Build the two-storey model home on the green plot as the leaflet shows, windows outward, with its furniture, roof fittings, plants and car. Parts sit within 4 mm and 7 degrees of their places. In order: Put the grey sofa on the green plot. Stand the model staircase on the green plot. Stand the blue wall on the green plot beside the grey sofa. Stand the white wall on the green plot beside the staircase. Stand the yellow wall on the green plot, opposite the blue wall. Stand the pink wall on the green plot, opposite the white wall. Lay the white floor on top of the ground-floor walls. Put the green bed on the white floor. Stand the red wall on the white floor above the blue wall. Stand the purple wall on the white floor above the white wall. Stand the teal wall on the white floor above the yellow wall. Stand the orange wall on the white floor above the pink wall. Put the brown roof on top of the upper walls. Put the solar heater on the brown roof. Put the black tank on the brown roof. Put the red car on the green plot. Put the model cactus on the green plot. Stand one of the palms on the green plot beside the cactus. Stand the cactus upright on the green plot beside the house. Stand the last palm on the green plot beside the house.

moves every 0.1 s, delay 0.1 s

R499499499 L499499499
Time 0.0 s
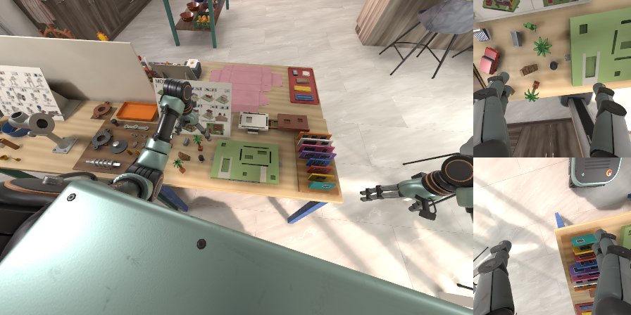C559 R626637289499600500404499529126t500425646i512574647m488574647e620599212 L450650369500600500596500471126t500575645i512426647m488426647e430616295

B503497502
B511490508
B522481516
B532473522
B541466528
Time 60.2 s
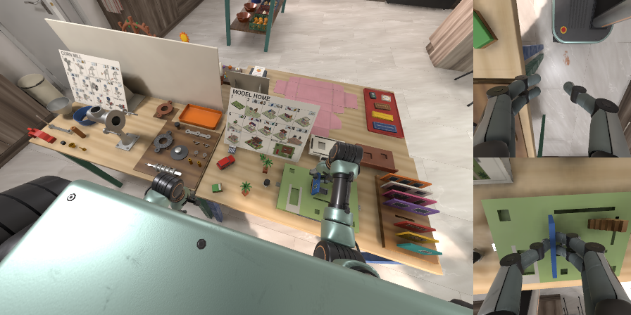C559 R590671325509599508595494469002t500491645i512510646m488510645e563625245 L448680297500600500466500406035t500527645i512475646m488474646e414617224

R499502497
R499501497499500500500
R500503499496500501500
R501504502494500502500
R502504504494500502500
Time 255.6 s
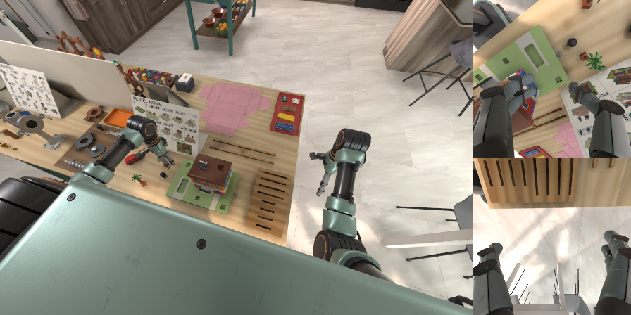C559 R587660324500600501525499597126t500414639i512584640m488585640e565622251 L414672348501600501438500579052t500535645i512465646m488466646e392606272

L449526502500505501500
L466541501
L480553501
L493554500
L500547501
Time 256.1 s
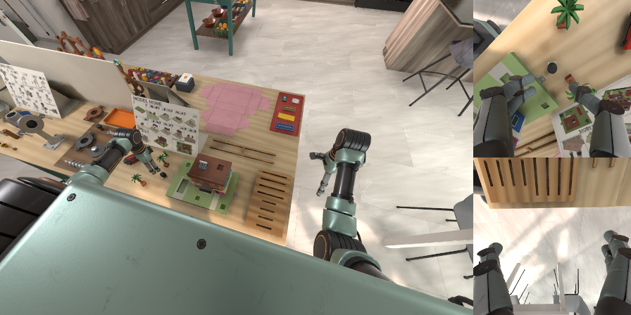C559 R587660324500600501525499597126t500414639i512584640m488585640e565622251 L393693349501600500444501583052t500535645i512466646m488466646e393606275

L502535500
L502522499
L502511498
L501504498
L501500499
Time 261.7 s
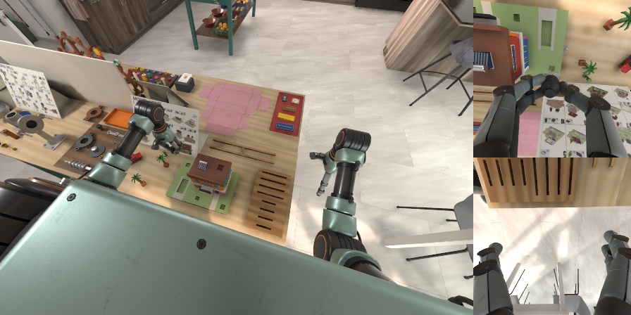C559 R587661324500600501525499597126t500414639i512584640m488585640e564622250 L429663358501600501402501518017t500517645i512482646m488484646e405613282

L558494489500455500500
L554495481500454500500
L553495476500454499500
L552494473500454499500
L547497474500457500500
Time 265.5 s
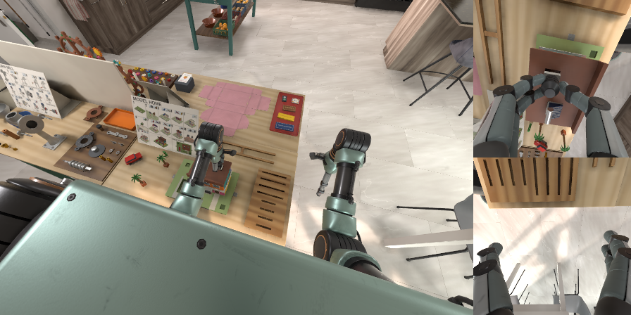C559 R587661324500600501525499597126t500414639i512584640m488585640e564622251 L479671342500600503483503401018t500517645i512482646m488483646e456627265

L500505498
L499505498
L499505498
L499506498
L500506499i500510497m500509497
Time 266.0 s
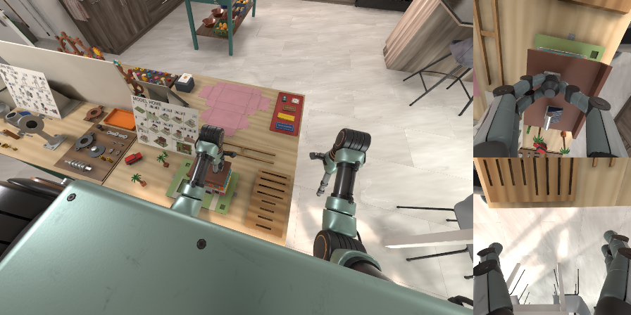C559 R587661324500600501525499597126t500414639i512584640m488585640e564622251 L479674342500600503483503401018t500517645i512482646m488483646e456628264

L500503499
hold
Lt500488495i500511496m500510496
L499502499t500486494i500512496m500512495
Lt500484494i500514496m500513495
Lt500484493i500514495
Lt500482493i500515495m500514495
Lt500483493
L499499499
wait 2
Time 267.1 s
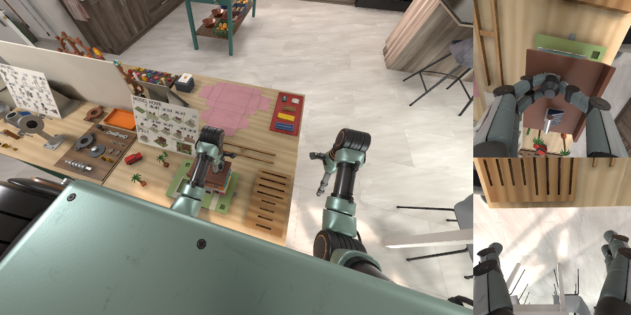C559 R587661324500600501525499597126t500414639i512584640m488585640e564622251 L479675342500600504483504401017t500517645i512482646m488484646e456628264

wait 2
L500500499t500490496i500508497m500508497
L500501499t500499500i500501500m500501500
Lt500501500i500499500m500499500
L499501498t500503500i500497500m500497500
Lt500503500i500496500m500496500
Lt500508500i500493500m500493500
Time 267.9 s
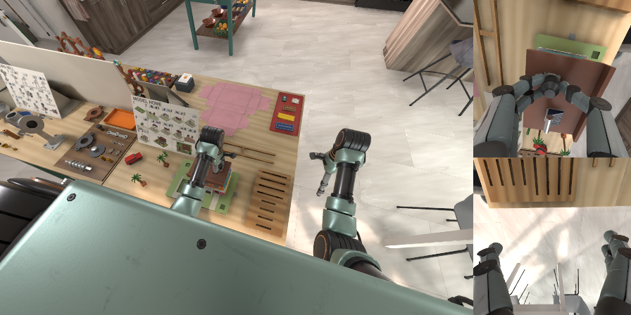C559 R587661324500600501525499597126t500414639i512584640m488585640e564622251 L479675342500600504483504401021t500519645i512480646m488482646e456628264

L500498499t500516500i500484500m500484500
L500496499t500515500i500486500
L499491499i500490500m500489500
L499485500
L500479500
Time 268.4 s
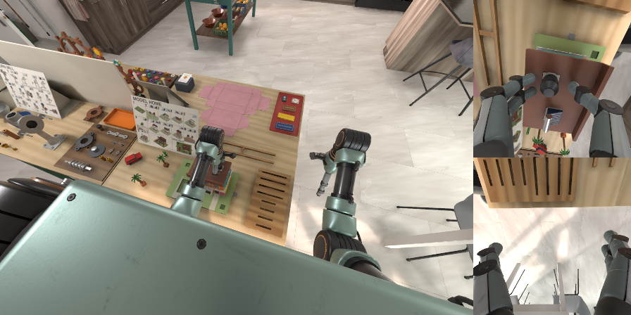C559 R587660324500600501525499597126t500414639i512584640m488585640e564622251 L479674342500600503483503401052t500535645i512465646m488466646e456628263

L501477499
L501480499
L500486499
L500492499
hold
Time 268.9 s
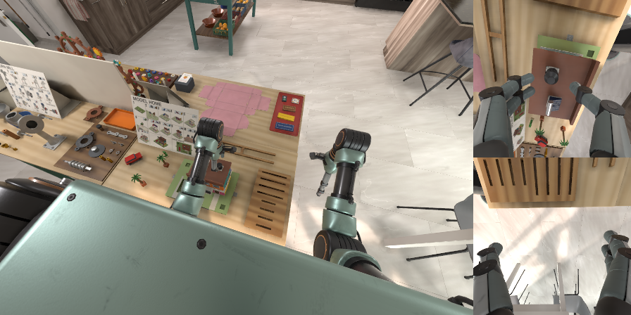C559 R587661324500600501525499597126t500414639i512584640m488585640e564622251 L479664342500600504483504401055t500536645i512464646m488465646e458627265

hold
hold
B500504500
B500516500
B499532500
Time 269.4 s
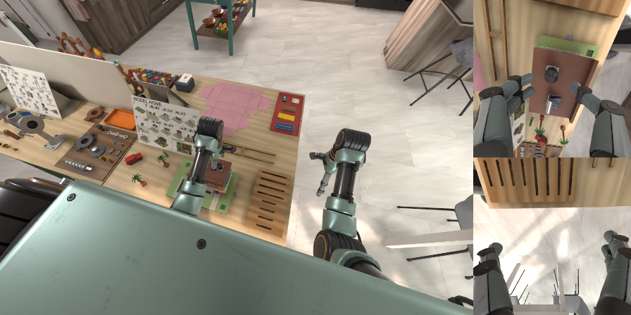C559 R586661324499600501525499597126t500414639i512584640m488585640e563622251 L479664342500600504483503401055t500536645i512464646m488465646e457627266

B499544500
B499552500
B499551500
B499546499
B499533499
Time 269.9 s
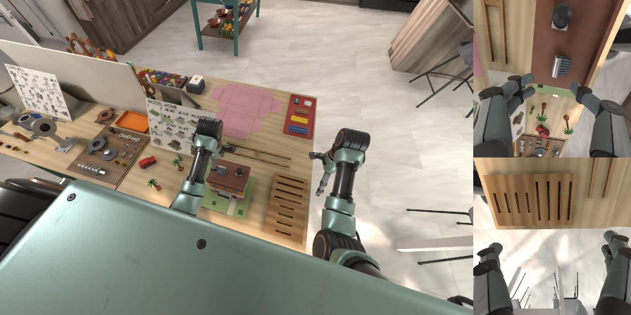C559 R587660324500600501525499597126t500414639i512584640m488585640e568622249 L480664342501600503483503401055t500536645i512464646m488465646e462627264

B500516500
B505505500
B517506500
B531513500
B542519500
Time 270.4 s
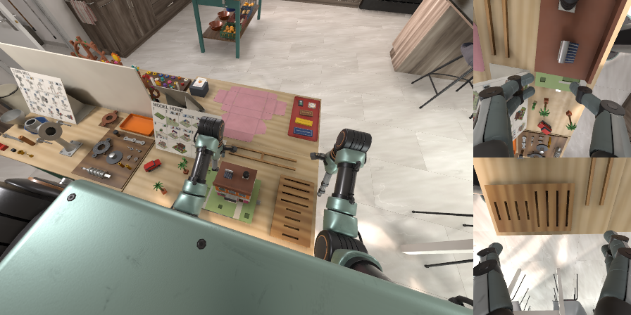C559 R586660326499600501525499597126t500414639i512584640m488585640e563623253 L479663343500600504483504402055t500536645i512464646m488465646e457627267

B546521499
B543520499
B535517500
B521510500
hold
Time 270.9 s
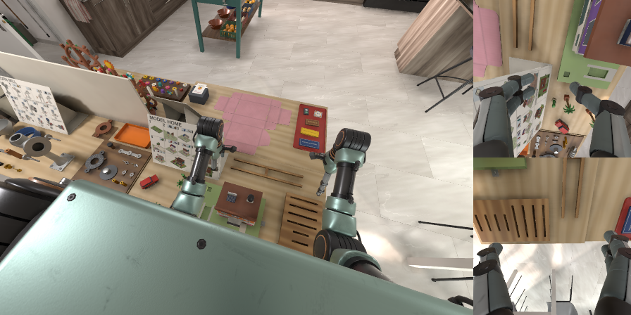C560 R587661322500600500525500597126t500414639i512584640m488585640e565622245 L480665340501600502483503401055t500536645i512464646m488465646e459627260

hold
hold
hold
hold
hold
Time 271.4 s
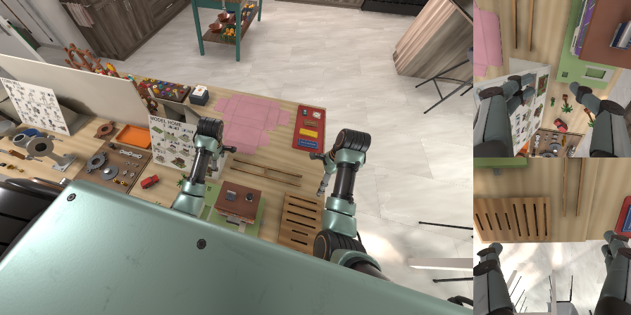C559 R587660325500600501525499597126t500414639i512584640m488585640e564623252 L479663342500600504483504401055t500536645i512464646m488465646e458627267

hold
hold
hold
hold
L487503499500497500500
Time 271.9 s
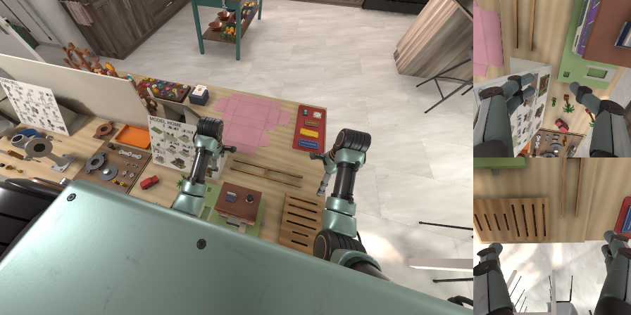C559 R586660324500600501525499597126t500414639i512584640m488585640e564623251 L479664342500600504483504401055t500536645i512464646m488465646e458627266

L473509501500494500500
L456516501500491500500
L444522498499488499500
L438526495499486499500
L437526494500486499500
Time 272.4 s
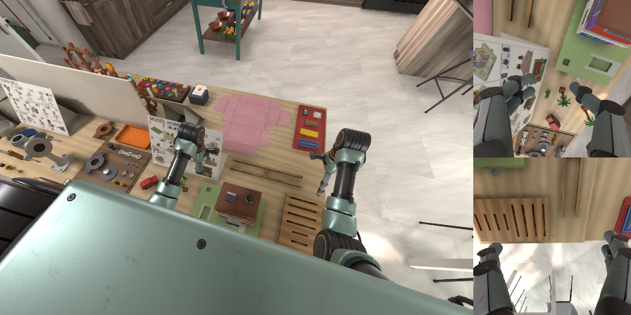C559 R587661324500600501525499597126t500414639i512584640m488585640e564622250 L459672341500600503499503400055t500536645i512464646m488465646e437628265

L436527494500486500500
L437527496499486500500
L441525499500486500500
L441523500500486500500
L440522500500486500500
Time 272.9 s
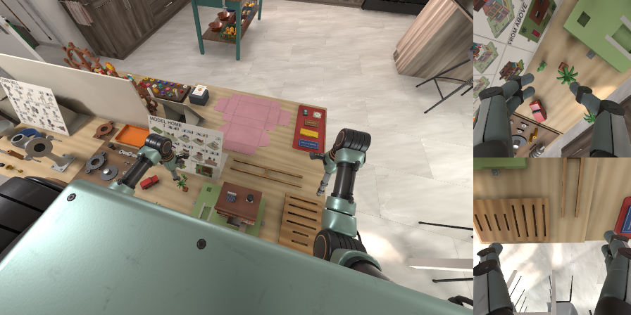C559 R587661324500600501525499597126t500414639i512584640m488585640e564622251 L425687340500600501526501403055t500536645i512464646m488465646e403617263

L438523500500486500500
L439524498500486500500
L441525496500486500500
L448522496500488500500
L455518497500490501500
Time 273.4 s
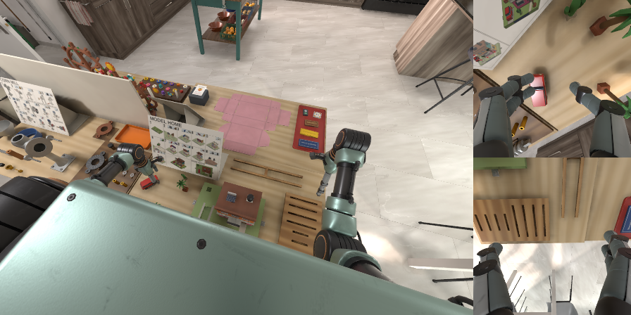C559 R587660324500600501525499597126t500414639i512584640m488585640e565622251 L392701339500600500550500414055t500536645i512464646m488465646e391607266

L468511498500493501500
L478507499500495501500
L488503499500497501500
L496500500
L499499499
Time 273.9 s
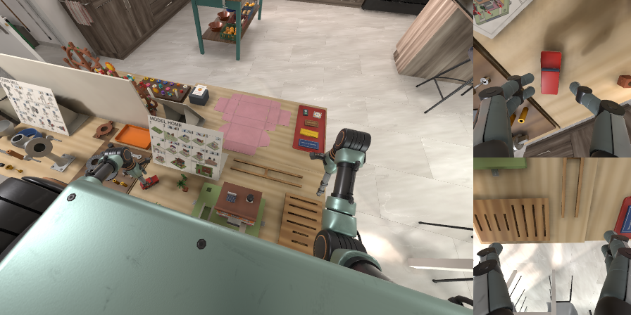C559 R587661324500600501525499597126t500414639i512584640m488585640e565622251 L378706339500600500559500419055t500536645i512464646m488465646e392606271

hold
hold
L500499499
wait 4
L501498499
L502498499
hold
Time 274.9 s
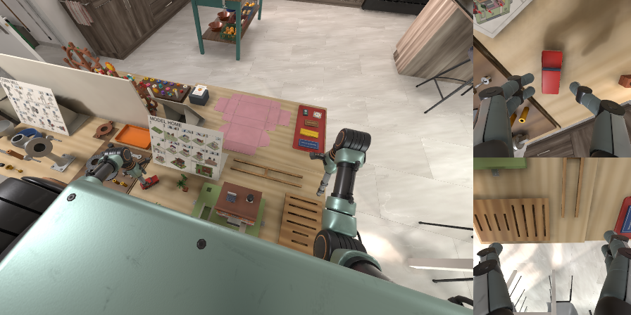C559 R587660324500600501525499597126t500414639i512584640m488585640e565622251 L378706339499600500559500419055t500536645i512464646m488465646e392607271

hold
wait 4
L501508500
L501517500501500500500
L501520500
L499519500
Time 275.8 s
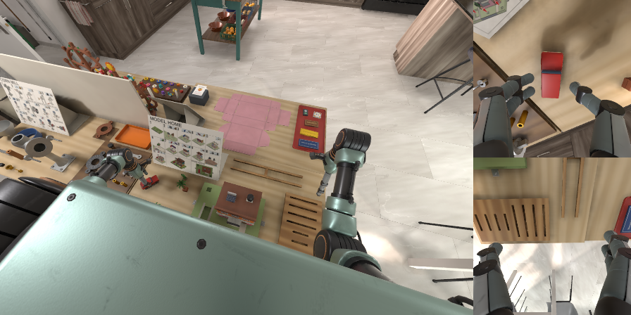C559 R587660324500600501525499597126t500414639i512584640m488585640e565622251 L378710340500600500559500419055t500536645i512464646m488465646e395609274

L500516499
L501512499500500500500
L500507499
L500502499
L501500499
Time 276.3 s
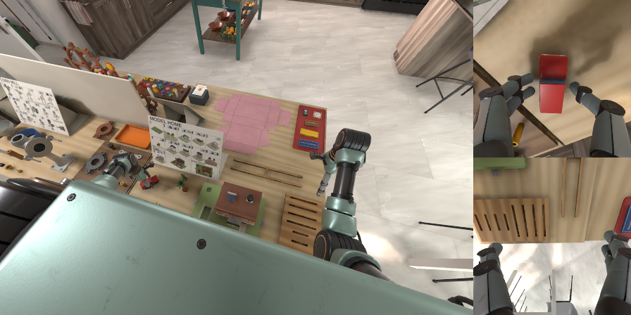C559 R587660324500600501525499597126t500414639i512584640m488585640e564622251 L378719340500600500559500419055t500536645i512464646m488465646e402611280

hold
L501499499
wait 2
R501499499 Lt500496500i500504500m500504500
Lt500495500i500505500
hold
Lt500495500i500505500m500504500
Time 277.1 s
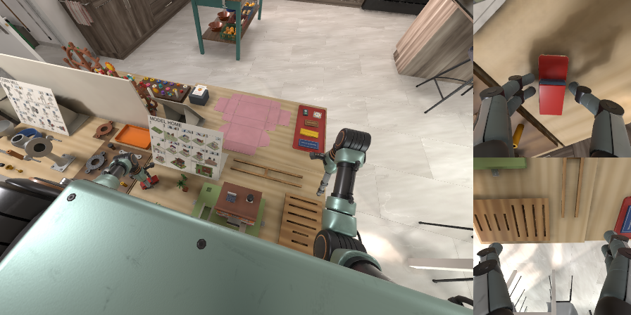C559 R587660324500600501525499597126t500414639i512584640m488585640e565622251 L378719340500600500559500419050t500534645i512466647m488467646e402611281

Lt500496500i500505500m500504500
Lt500495500i500505500m500504500
Lt500496500i500505500m500504500
Lt500495500i500505500m500504500
Lt500501500i500501500m500504500
Lt500497499i500503499m500502500
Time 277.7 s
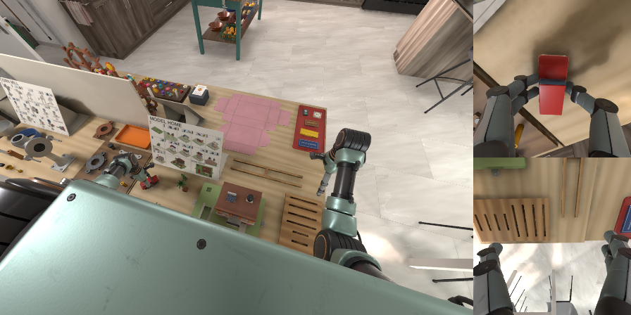C559 R587660324500600501525499597126t500414639i512584640m488585640e565622251 L378719340500600500559500419037t500528646i512473647m488473646e402611281

L500496499t500488496i500509497m500507498
L499486500t500479493i500515495m500513496
L499474500t500478492i500516495m500515495
L502460498500501500500i500517495m500516495
L504450498500503500500m500516496
L514451494500512500500
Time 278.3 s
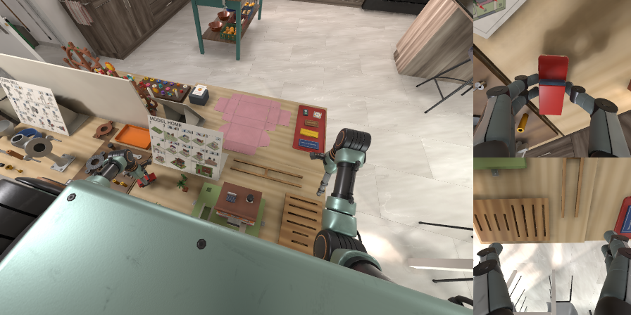C559 R587660324500600501525499597126t500414639i512584640m488585640e565622250 L378709340499600500559501419034t500526645i512474646m488474646e394608273

L530460486500525499500
L543472478500536499500
L551486473500544500500
L555495469499548500500
L555498468499547500500
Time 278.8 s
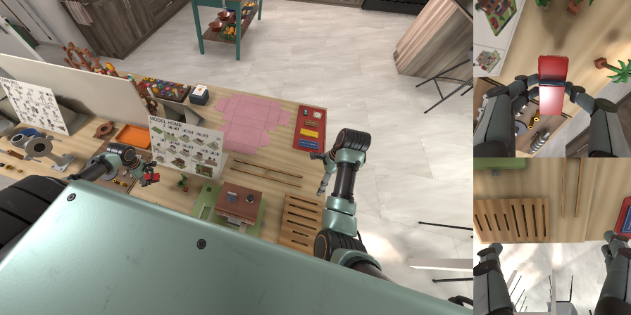C559 R587660324500600501525499597126t500414639i512584640m488585640e565622251 L395691332499600501511501401034t500526645i512474646m488474646e381597261

L555498468500547500500
L556498467500548499500
L554498468499547500500
L555498468500547500500
L555497470500546500500
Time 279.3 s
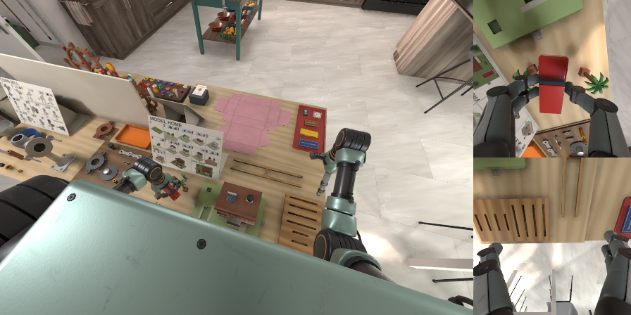C559 R587660324500600501525499597126t500414639i512584640m488585640e565622251 L425691315500600501429500430034t500526645i512474646m488474646e392609245

L552496473499545500500
L550500476500543500500
L549513476500541500500
L544526478500536501500
L529535485500523500500
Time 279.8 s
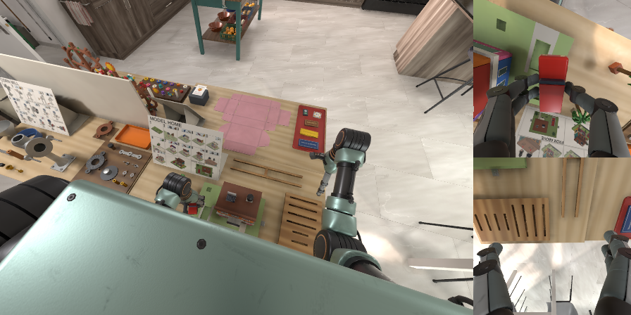C559 R587660324500600501525499597126t500414639i512584640m488585640e564622251 L453693300500600501400500506034t500526645i512474646m488474646e427622226

L515537491500511500500
L504530496500504500500
L498519498
L497509499
L498503499
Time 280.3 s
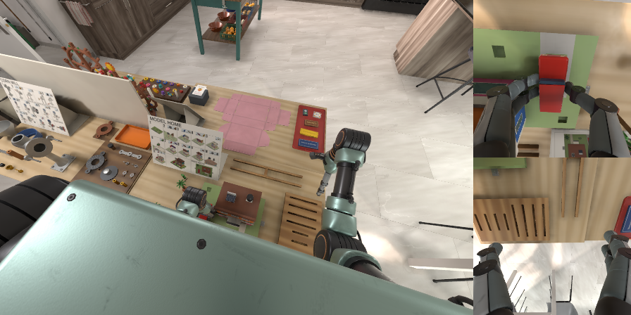C559 R587661324500600501525499597126t500414639i512584640m488585640e564622251 L461710295500600500404500528034t500526645i512474646m488474646e440623224

hold
L499500499500501500500
hold
hold
L499499499
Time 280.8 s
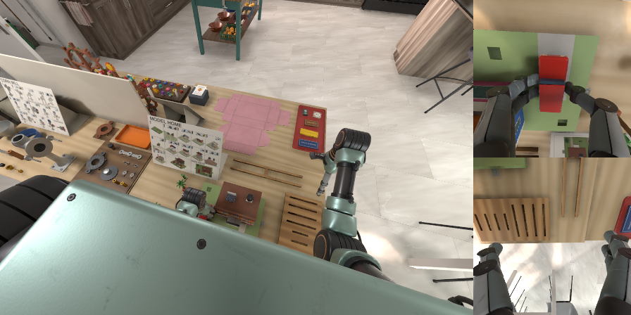C559 R587661324500600501525499597126t500414639i512584640m488585640e564622251 L461711295500600500404500529034t500526645i512474646m488474646e439623225

hold
hold
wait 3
L499500499
hold
L499499500
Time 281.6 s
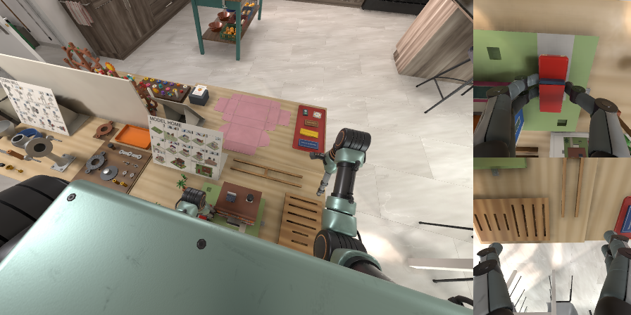C559 R587661324500600501525499597126t500414639i512584640m488585640e564622251 L461711295500600500404500529034t500526645i512474646m488474646e439623225

hold
hold
L498501497503499498500t500480493m500517494
L496502496505499496500
L497502497504500497500
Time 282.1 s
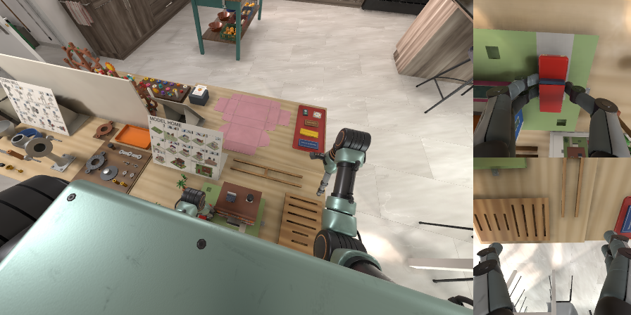C559 R587661324500600501525499597126t500414639i512584640m488585640e564622251 L460711295501600502404500528034t500526645i512474646m488474646e438623224

hold
hold
L500499499
hold
hold
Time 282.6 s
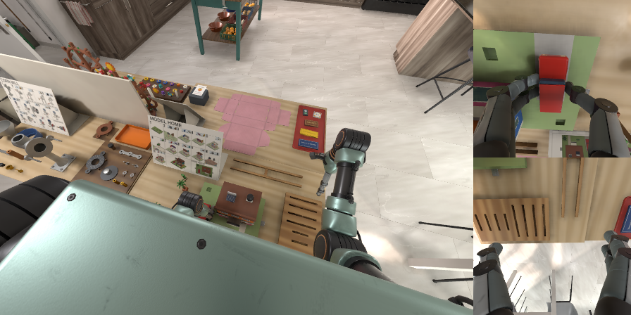C559 R587661324500600501525499597126t500414639i512584640m488585640e564622251 L459712295503600505404502528034t500526645i512474646m488474646e436622222

hold
hold
L500498499
L501499499499500500500
L501501498
L500504499
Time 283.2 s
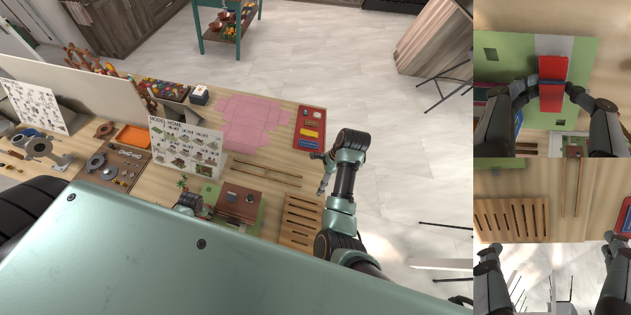C559 R587661324500600501525499597126t500414639i512584640m488585640e564622251 L460712295503600504404502528034t500526645i512474646m488474646e436622223

L500505499
L499504499
L499505498
L499505498
L498504497
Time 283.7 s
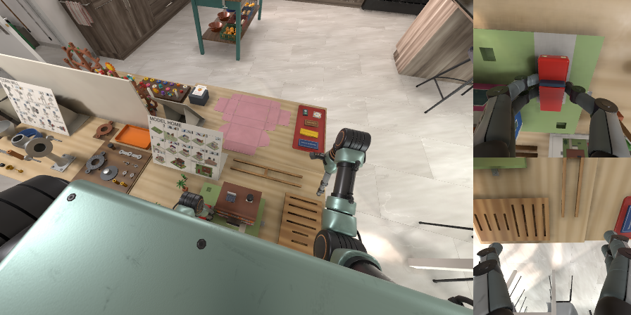C559 R587661324500600501525499597126t500414639i512584640m488585640e564622251 L460714295503600504404502528034t500526645i512475646m488474646e436623224

L499499498
hold
hold
hold
hold
hold
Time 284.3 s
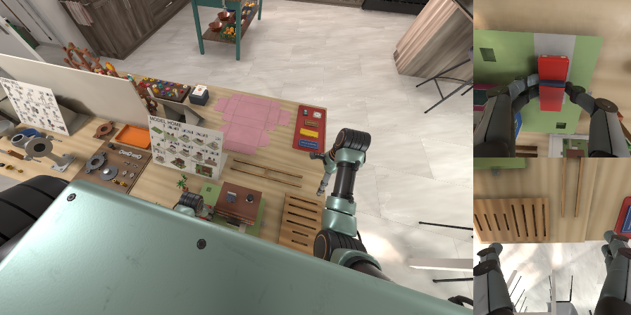C559 R587661324500600501525499597126t500414639i512584640m488585640e564622251 L460714295503600504404502528034t500526645i512475646m488474646e436623223

L499500498501500500500
L499499499503500500500
L499498500504500500500
L499498501504500500500
L500499502504500499500
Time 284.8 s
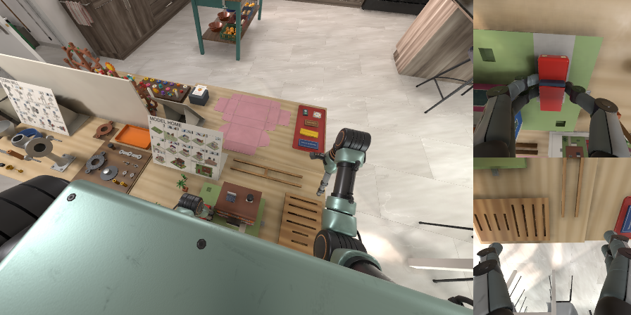C559 R587661324500600501525499597126t500414639i512584640m488585640e564622251 L459714295503600508404501528034t500526645i512475646m488474646e436622222

L500499503
L499500501503500499500
L499501500504500499500
L499503499505500499500
L499504498505500499500
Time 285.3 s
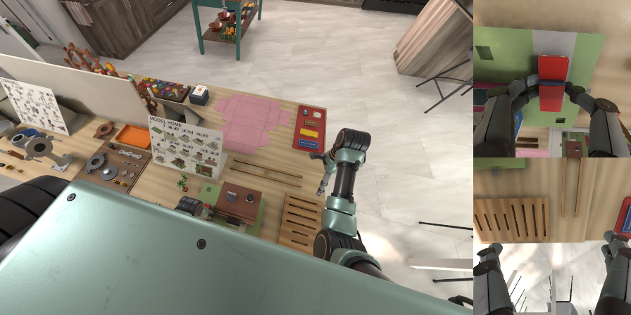C559 R587661324500600501525499597126t500414639i512584640m488585640e564622251 L460714295505599513404501528034t500526645i512474646m488474646e436621220

L499504498504500499500
L499503499
hold
hold
L498501499i500516496
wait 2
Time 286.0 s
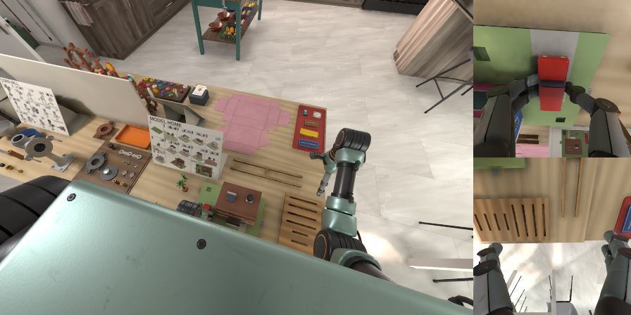C559 R587661324500600501525499597126t500414639i512584640m488585640e564622251 L459715295506598518404501528034t500526645i512474646m488474646e435620218

hold
L499499499
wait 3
L500499499
hold
hold
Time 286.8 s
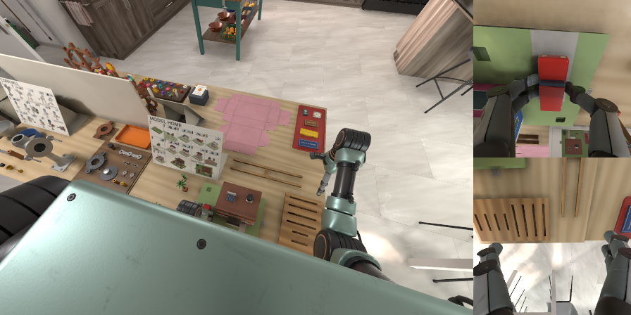C559 R587661324500600501525499597126t500414639i512584640m488585640e564622251 L459715295506598517404501528034t500526645i512474646m488474646e435620218

hold
L499501499t500485495i500512497m500513496
L499502498t500495499i500504499m500505499
Lt500501500i500499500m500499500
Lt500502500i500498500m500498500
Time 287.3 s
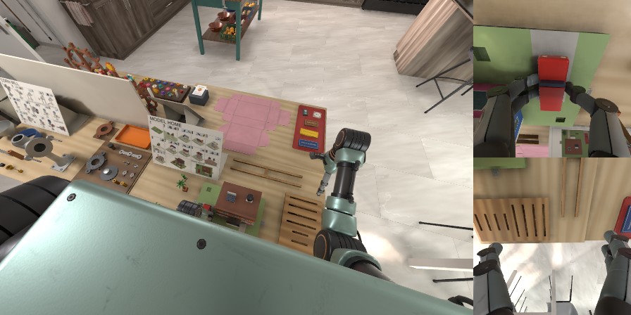C559 R587661324500600501525499597126t500414639i512584640m488585640e564622251 L459715295506598518404501528035t500526645i512474646m488474646e435620218

Lt500503500i500497500m500497500
L500500499t500504500i500496500m500496500
L500498499t500508500i500493500m500493500
L500495500
L500487500
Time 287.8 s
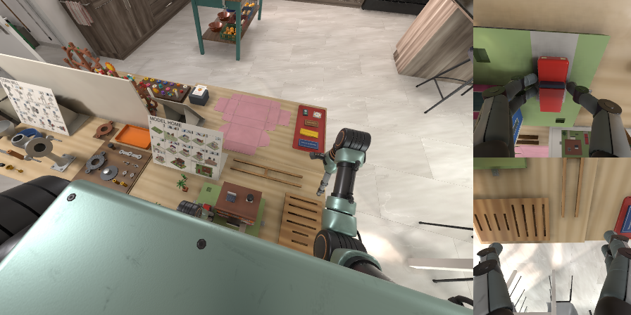C559 R587660324500600501525499597126t500414639i512584640m488585640e564622251 L460715295506598518404501528047t500533645i512468646m488468646e435620218

L498479503499497499500
L489474515497485495500
L478472528494472490500t500500501
L471476537490463487500
L467481542488459486500
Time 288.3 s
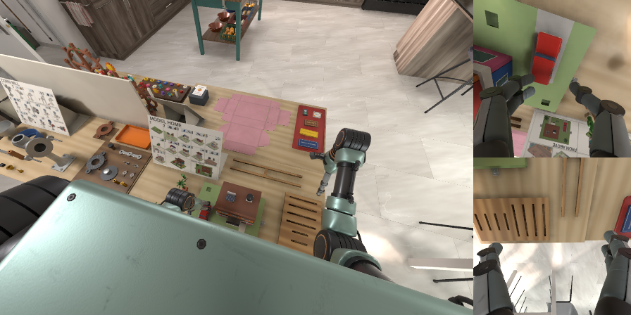C559 R587661325500600501525499597126t500414639i512584640m488585640e564622252 L453703304511598514401511500054t500536645i512465646m488465646e424620223

L465483544486456487500
L466483542485457488500
L467481543486462490500
L468480545488468493500
L467484547492479495500
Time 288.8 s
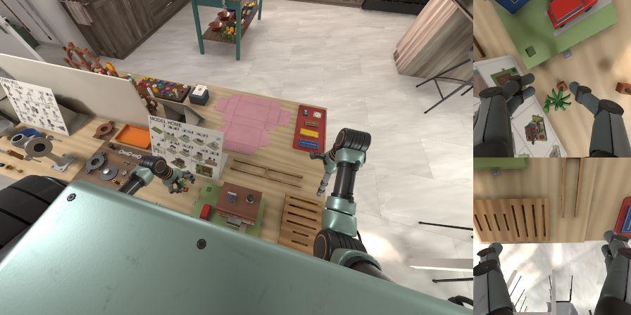C559 R587660324500600501525499597126t500414639i512584640m488585640e565622251 L436694328526596503434520428053t500536646i512465646m488465646e397614251

L469494545496491498500
L478513531
L491529513
L497530503
L500521500
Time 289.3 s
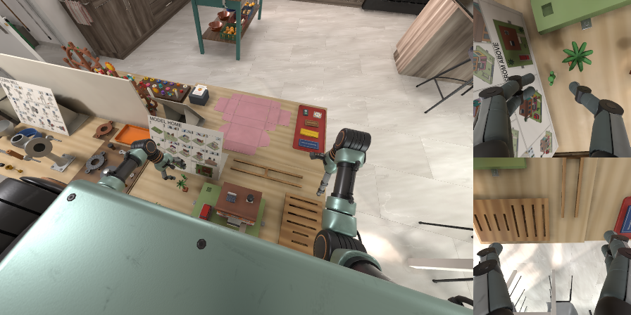C559 R587660324500600501525499597126t500414639i512584640m488585640e565622250 L424699344529596500445517418053t500536646i512465646m488465646e400613269

L501512499
L501505499
L501501500
L501500500
hold
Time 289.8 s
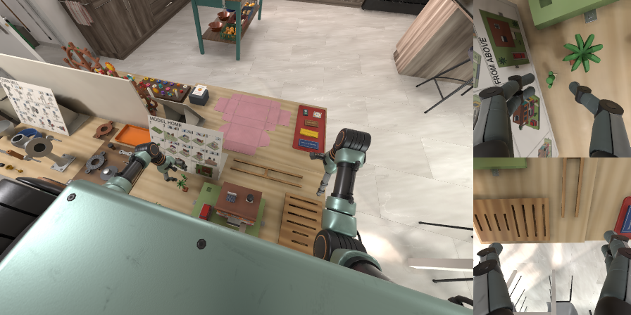C559 R587660324500600501525499597126t500414639i512584640m488585640e564622251 L424704345529596501445517418053t500536646i512465646m488465646e404616272

L501499499
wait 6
L501498498
hold
hold
hold
